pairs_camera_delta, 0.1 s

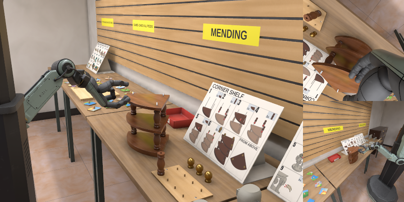R -108 -38 1203, 90 -18 41, -1 91 41, 43, tips 20 25 149, 31 87 150, 8 87 150, -13 48 79. Base. Camera 576, 0 -96 -29

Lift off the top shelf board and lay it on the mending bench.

position x=-10 y=+18 z=+11 rotation rx=-4.0 ry=-3.3 rz=-4.6 grip=+1 thumb thumb_x=+0 thumb_y=+0 thumb_z=+0 index index_x=+0 index_y=+0 index_z=+0 middle middle_x=+0 middle_y=+0 middle_z=+0 ring ring_x=+0 ring_y=+0 ring_z=+0 | base forward=+0 left=+0 turn_left=+0.0
